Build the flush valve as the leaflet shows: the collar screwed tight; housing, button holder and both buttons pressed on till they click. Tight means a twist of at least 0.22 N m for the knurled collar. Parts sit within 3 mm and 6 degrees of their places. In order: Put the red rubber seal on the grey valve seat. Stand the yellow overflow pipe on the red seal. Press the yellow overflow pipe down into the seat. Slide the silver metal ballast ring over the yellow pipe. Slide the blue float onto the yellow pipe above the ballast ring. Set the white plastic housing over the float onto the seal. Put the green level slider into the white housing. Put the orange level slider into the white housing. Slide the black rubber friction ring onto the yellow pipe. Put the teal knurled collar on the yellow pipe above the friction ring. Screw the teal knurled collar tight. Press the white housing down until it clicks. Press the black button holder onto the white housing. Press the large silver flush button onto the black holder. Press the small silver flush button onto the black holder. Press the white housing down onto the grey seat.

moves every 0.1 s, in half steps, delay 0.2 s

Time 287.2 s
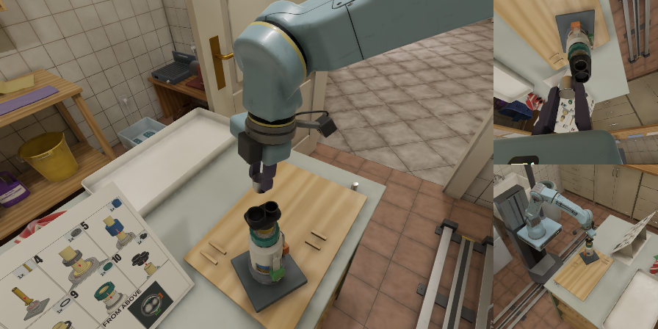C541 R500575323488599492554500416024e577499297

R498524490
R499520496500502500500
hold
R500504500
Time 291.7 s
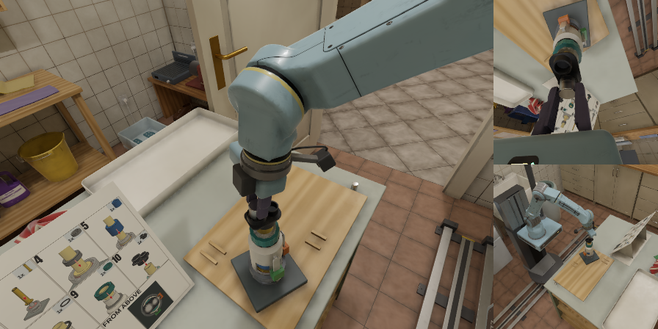C541 R498583317487599494547501412024e575500295

R500502500
R500504500
R502504500
R502504500
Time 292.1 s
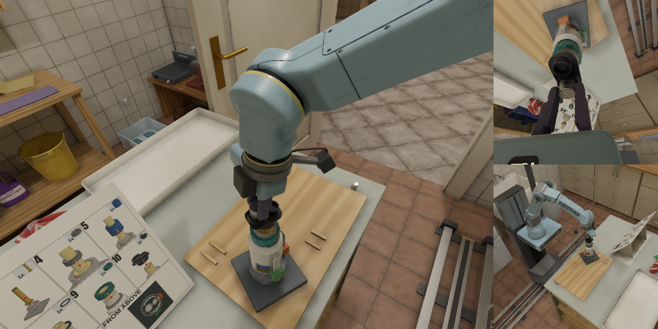C541 R498584317488599494547500412024e575500295

R500502500
hold
R498504500
hold
R500506502
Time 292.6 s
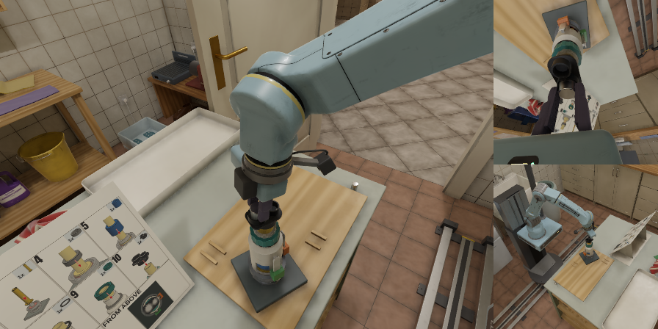C541 R498585317488599494547500412024e574500296

R500506502
R500506500
R500508500
hold
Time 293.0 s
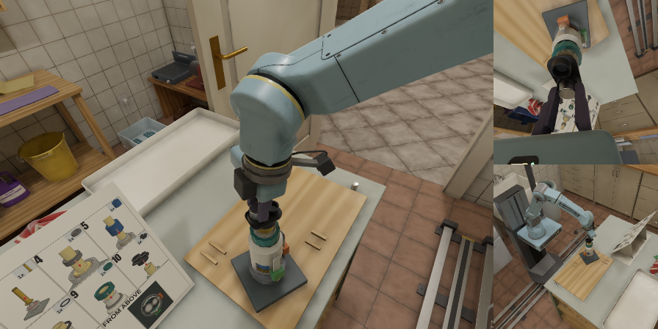C541 R498585317487599494547500412024e574500296

R500510502
R498512500
R500500500
hold
hold
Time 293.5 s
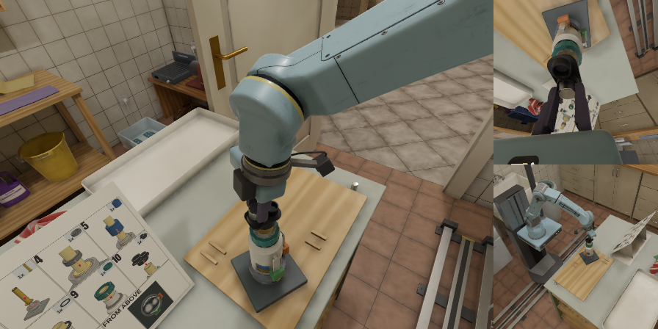C541 R498585316487599494547501412024e574500296

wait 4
R500498502
R500496502
hold
R500496500
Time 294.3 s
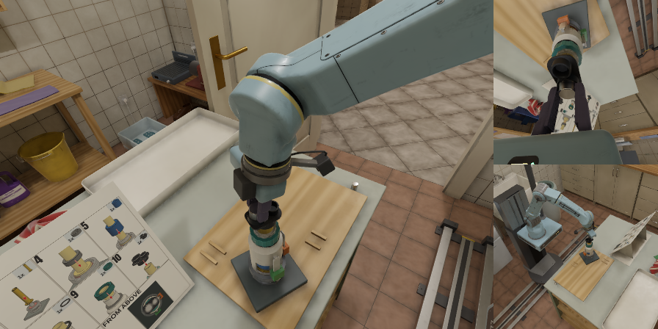C541 R498585317488599494547500412024e574500296

hold
hold
hold
hold
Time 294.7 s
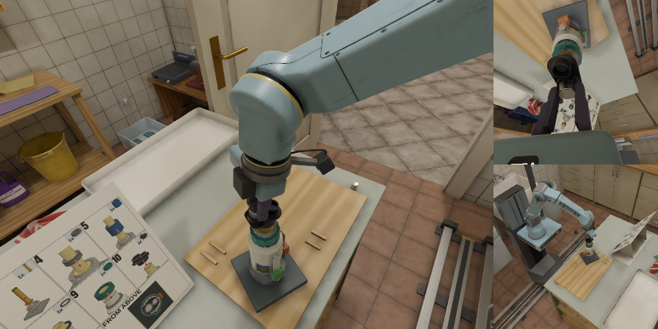C541 R498585317488599494547500412024e574500296

R500502500
R501504498
R501504498
R500502500
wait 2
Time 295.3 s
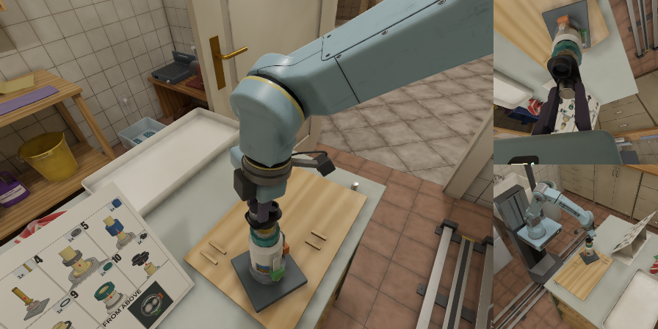C541 R498585316487599494547501412024e574500296

hold
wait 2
R500502500500500500514
R500502500500500500513
R500500500
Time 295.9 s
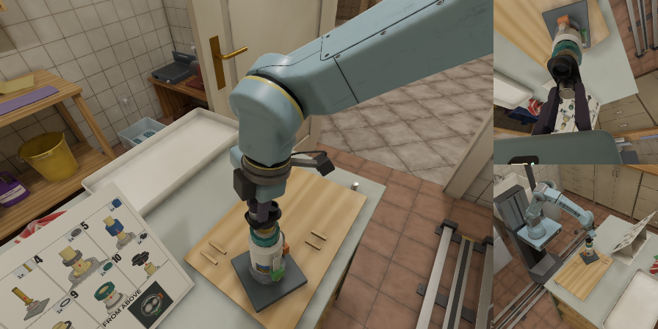C541 R498585317488599494547500412024e574500296

hold
hold
R500500498
R501498496
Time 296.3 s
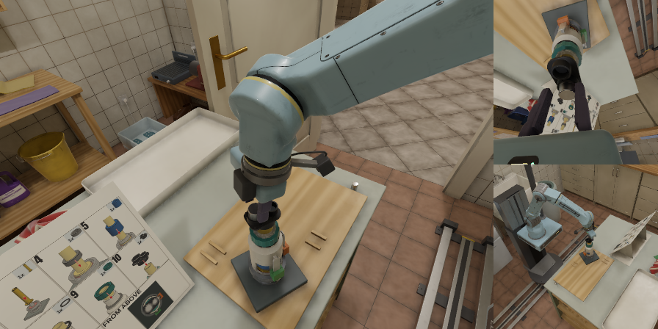C541 R498585316488599494547500412037e574500296

R503496495
R503488495
R501478498
R502470501
R511464510
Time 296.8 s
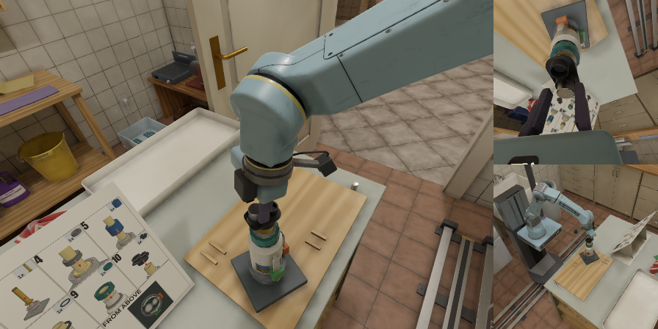C541 R498584316488599494547500412037e575500295

R524472523500496500500
R543492541500494500500
R556508550500494498500
R560510551500492498500
